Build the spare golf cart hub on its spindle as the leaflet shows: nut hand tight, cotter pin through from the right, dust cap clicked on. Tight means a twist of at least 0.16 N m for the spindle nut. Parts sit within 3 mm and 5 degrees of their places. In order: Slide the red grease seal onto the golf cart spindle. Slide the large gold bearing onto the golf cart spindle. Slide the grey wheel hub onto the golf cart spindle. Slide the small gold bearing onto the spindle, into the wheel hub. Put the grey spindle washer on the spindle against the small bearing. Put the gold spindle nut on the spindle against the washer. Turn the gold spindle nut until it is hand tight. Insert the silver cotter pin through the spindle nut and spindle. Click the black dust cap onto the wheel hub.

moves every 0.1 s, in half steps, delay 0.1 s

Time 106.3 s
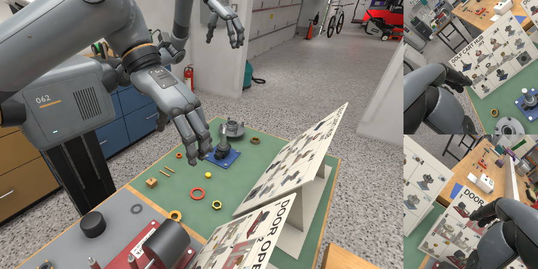C536 R487559327500600500578500437096t517487622i529606624m506607625r482607621e392542308 L515538444500600500423500563096t517513622i529394623m506393625r482393621e464561504

hold
R500494500 L500494500
R500482500e500482500 L500482500e500482500
R500466500e500464500 L498466499e500466500
R498454499e500456500 L497454501e500456500
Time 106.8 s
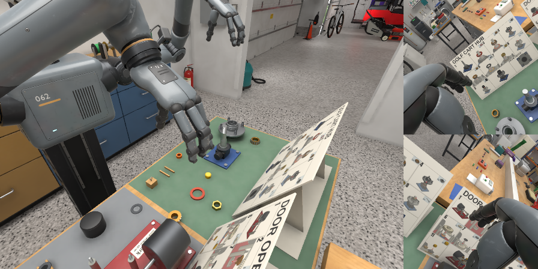C536 R487556327500600500578500437096t517487622i529606624m506607625r482607621e392541309 L516535444500600500423500563096t517513622i529394623m506393625r482393621e464559504

R498446499e501454503 L497446501e501448498
R498450499e501456503 L500450500e500452500
R500460500e500460500 L500460500e500460500
R500464500e498460499 L500464500e500462500
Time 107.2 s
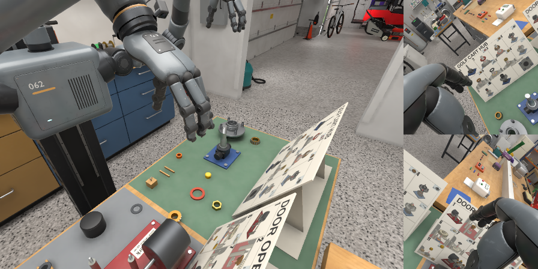C536 R487545327500600500578500437096t517487622i529606624m506607625r482607621e392531309 L515525444500600500423500563096t517513622i529394623m506393625r482393621e464548504

R500466500e498462499 L500464500e500464500
R500474500e499470497 L500474500e499474502
Re500484496
hold
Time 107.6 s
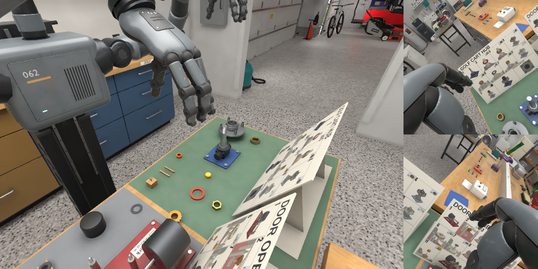C536 R487539327500600500578500437096t517487622i529606624m506607625r482607621e392523309 L515518444500600500423500563096t517513622i529394623m506393625r482393621e464541504

R500500500
hold
hold
hold
Lm500509501r500504501
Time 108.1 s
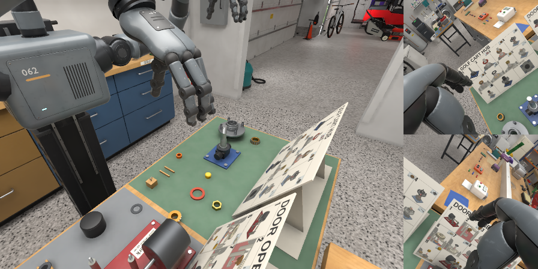C536 R487539327500600500578500437096t517487622i529606623m506607625r482607621e392522308 L515518444500600500423500563096t517513622i529394623m506393625r482393621e464541505

R500500500 Lm500534493r502523500
Li500501500m500556472r505557482
Lm500552457r505561457
Lm500530461r503542450
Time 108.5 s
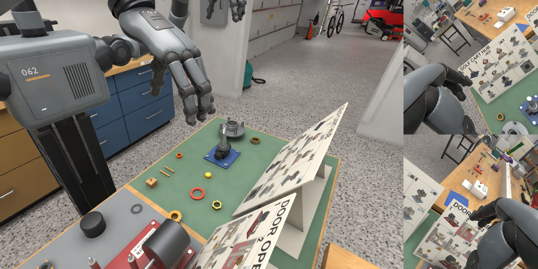C536 R487539327500600500578500437096t517487622i529606623m506607625r482607621e392522308 L515518444500600500423500563086t517513622i529394624m506427618r484419620e464541505

hold
Lm500503491
Lm500500495r500500494
L498506495t500496501i499509501m500500496r500499496
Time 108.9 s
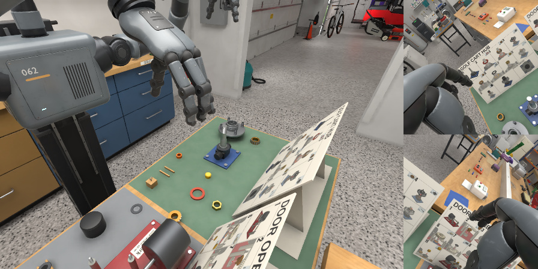C536 R487539327500600500578500437096t517487622i529606623m506607625r482607621e392522308 L515518444500600500423500563070t517513622i529395624m506457579r487461571e464541505

L495528481497496503500t500491502i499514502
L492550465494494504500t500489502i499516498m500500499
L491566451492492505500t500488501i499513492r500500499
L488578444489490506500t500489496i499512487
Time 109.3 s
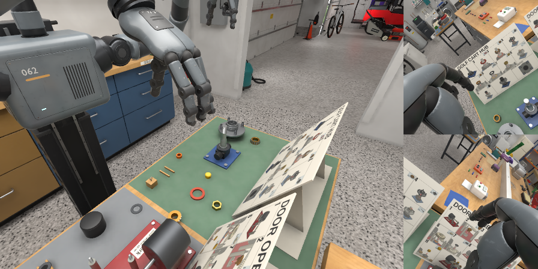C536 R487539328500600500578500437096t517487622i529606624m506607625r482607621e392522308 L514524440499600498421500561056t517505624i528408625m506456575r487460567e464545505

L485584440489490506500t500490492i500504493
L485584440489490506500t500491488i500503494
L486584441489490506500t500496493
L486584441489490506500t500496493
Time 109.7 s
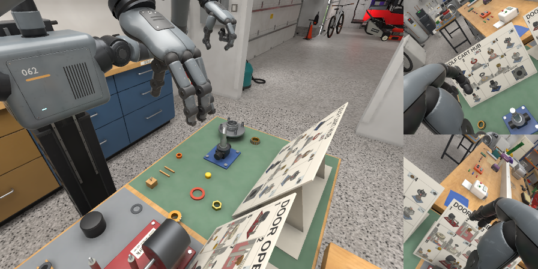C536 R487539327500600500578500437096t517487622i529606623m506607625r482607621e392522308 L511542427494599490417501555037t517491617i527419614m506456575r487460567e463555506

L486582441489492506500t500498500i500503499
L486584441489492506500t500501500i500499500e489516506
L486584441489490506500t500499498i500499500
L486584441489490506500
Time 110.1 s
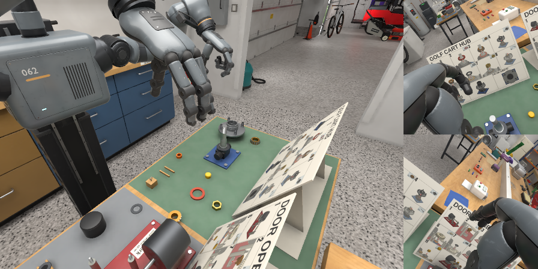C536 R487539327500600500578500437096t517487622i529606623m506607625r482607621e392523308 L508561414490598482413500549033t517488613i527421611m506456575r487460567e460560507

L485582440489490506500
L485582440487490506500
L486582441487490506500
L487582439489490506500
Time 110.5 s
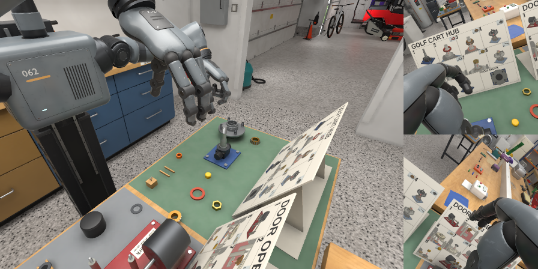C536 R487539327500600500578500437096t517487622i529606623m506607625r482607621e392523308 L505579400486595473409499542032t517487610i527420612m506456575r487460567e460561507

L487584439489488506500
L488584442489488506500
L488584442487490506500
L488584442488490504500
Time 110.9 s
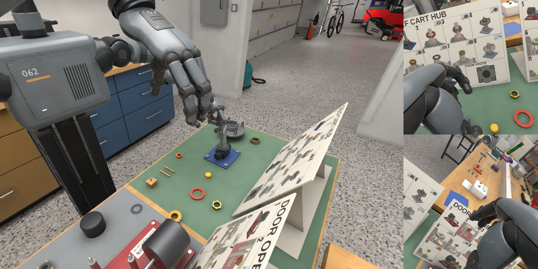C536 R487539327500600500578500437096t517487622i529606624m506607625r482607621e392523308 L502597387484592464406497535032t517487610i527420612m506456575r487460567e465564501

L488584442490490505500
L488580444492490505500
L487570450492492505500
L492558460493494502500
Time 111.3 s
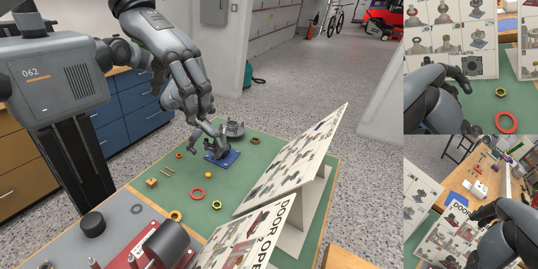C536 R487539328500600500578500437096t517487622i529606623m506607625r482607621e392523308 L499615374482588456404495529032t517487610i527420612m506456575r487460567e466582491

L493548469
L493538480
L497520492
L499506497
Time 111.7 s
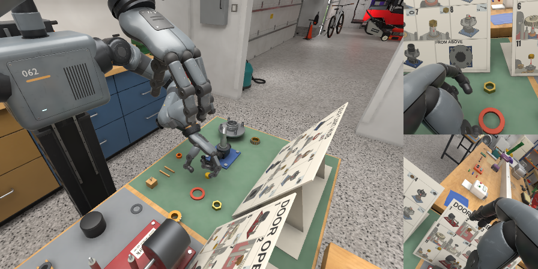C536 R487539327500600500578500437096t517487622i529606624m506607625r482607621e392523308 L497626366483587453404495526032t517487610i527420612m506456575r487460567e463591485

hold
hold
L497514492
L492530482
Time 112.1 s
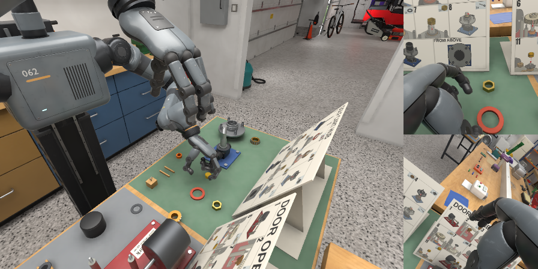C536 R487539328500600500578500437096t517487622i529606624m506607625r482607621e392523308 L497627366483587453404496526032t517487610i527420612m506456575r487460567e463592485

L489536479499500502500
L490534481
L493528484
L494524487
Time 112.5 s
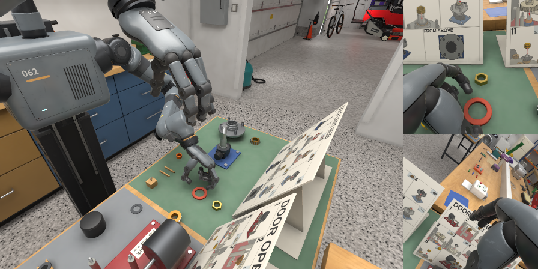C536 R487539327500600500578500437096t517487622i529606624m506607625r482607621e392523308 L495635362482586453404495526032t517487610i527420612m506456575r487460567e461596481

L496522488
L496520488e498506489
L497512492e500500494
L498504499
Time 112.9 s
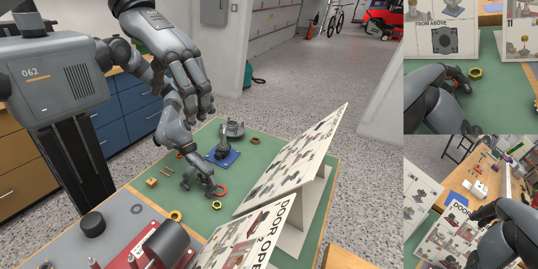C536 R487539327500600500578500437096t517487622i529606623m506607625r482607621e392522308 L494639359482586453404495526032t517487610i527420612m506456575r487460567e460599477

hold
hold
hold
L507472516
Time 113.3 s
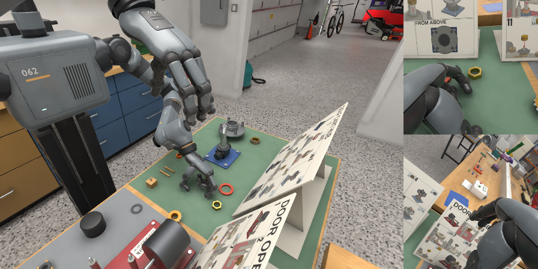C536 R487539328500600500578500437096t517487622i529606623m506607625r482607621e392522308 L494639359482586453404495526032t517487610i527420612m506456575r487460567e460599478

L512444530
L512438535
L509450527
L505472515
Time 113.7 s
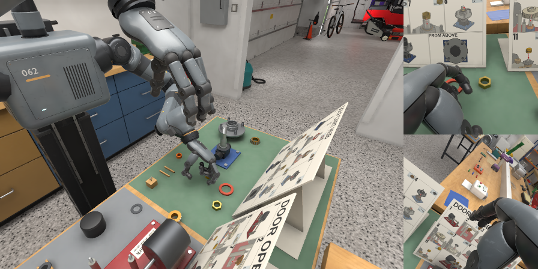C536 R487539328500600500578500437096t517487622i529606623m506607625r482607621e392522308 L496629365483586452404495526032t517487610i527420612m506456575r487460567e462594483

L502490505
hold
hold
L515496506500490500500
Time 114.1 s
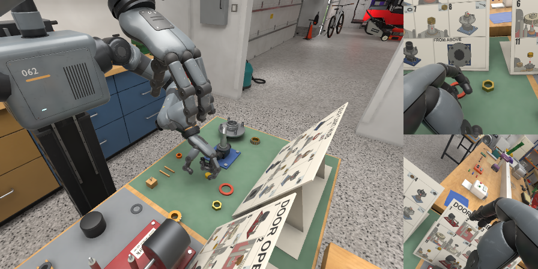C536 R487539327500600500578500437096t517487622i529606623m506607625r482607621e392522308 L496627366482586453404495526032t517487610i527420612m506456575r487460567e463592485

L534492513500478500500
L545488517500470500500e503504493
L550484520500466500500
L554484521500464500500
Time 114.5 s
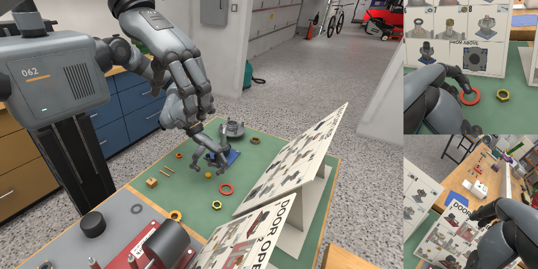C536 R487539327500600500578500437096t517487622i529606623m506607625r482607621e392523308 L504624369491586450401495509032t517487610i527420612m506456575r487460567e463593484

L552486520501464498500
L542492514501470498500
L532502506500476500500
L519518495500486500500
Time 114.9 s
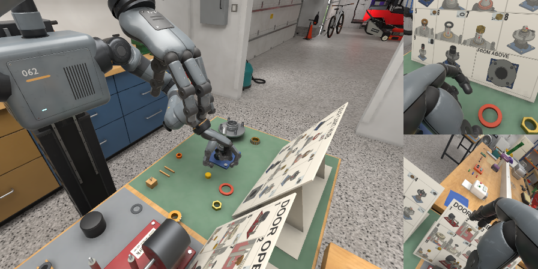C536 R487539327500600500578500437096t517487622i529606624m506607625r482607621e392523308 L515622373503586449401495485032t517487610i527420612m506456575r487460567e463595480

L510528485
L502520488
L501506496
hold
